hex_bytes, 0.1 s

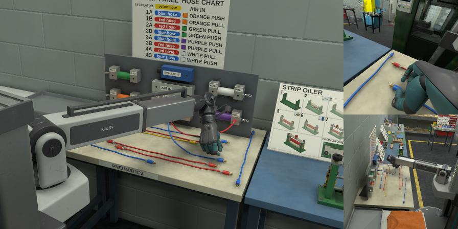R 223 690 1272, 41 91 -8, -29 5 -96, 6, tips 17 30 104, 18 65 105, 6 36 86, -9 32 78, -18 32 70. Base. Camera 719, 2 38 93, 100 -4 0

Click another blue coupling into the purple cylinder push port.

7F780280B800800800F04800800800800800800800800800800800800800800800800800800
